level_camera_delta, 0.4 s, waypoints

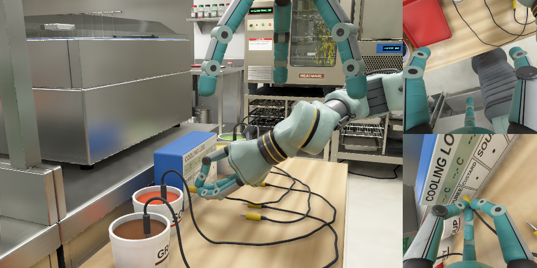R 3 279 687, -76 58 30, 54 82 -21, 4, tips 0 -10 147, 10 4 146, -9 3 146. L 84 39 400, 0 100 0, 22 0 98, 142, tips 0 82 147, 71 -41 147, -71 -41 147. Camera 328, 0 24 97, 100 1 0

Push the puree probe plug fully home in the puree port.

R502501500500500501496t500500500i491497496m507499497 L500500500500500500500
